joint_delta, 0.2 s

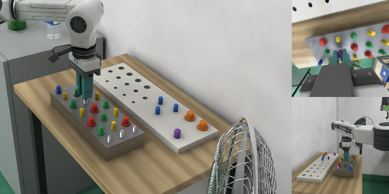R joints -75 78 91 126 -80 -96 -50, 647 70 883, 0 0 -100, 0 -100 0, 17. Torso joints 357. Base. Camera 120 -882 1560, 52 66 -54, 80 -59 5

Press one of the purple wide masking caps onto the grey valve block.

R499496506499507503501483 B500500500
